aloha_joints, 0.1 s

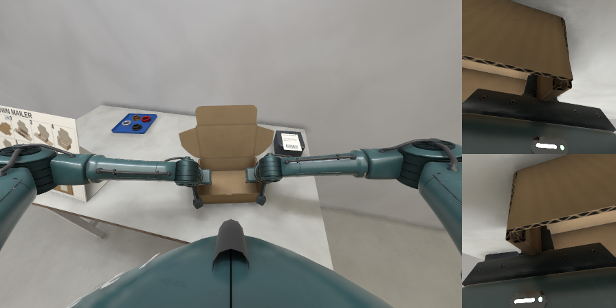R joints 75 34 -105 108 41 -68 87, 476 -105 22, 47 2 -88, -4 100 1, 9. L joints 73 36 -104 111 38 -72 92, 466 125 23, 49 3 -87, -6 100 0, 10. Torso joints 400. Base. Head 0 45. Camera 105 0 531, 71 0 -70, 0 -100 0
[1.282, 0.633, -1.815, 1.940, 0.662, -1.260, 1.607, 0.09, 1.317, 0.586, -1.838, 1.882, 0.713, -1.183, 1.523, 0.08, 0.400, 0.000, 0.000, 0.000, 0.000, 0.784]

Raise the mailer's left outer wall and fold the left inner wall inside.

[1.262, 0.632, -1.830, 1.927, 0.614, -1.238, 1.618, 0.26, 1.292, 0.585, -1.855, 1.874, 0.647, -1.167, 1.552, 0.05, 0.397, 0.000, 0.000, 0.000, -0.001, 0.784]
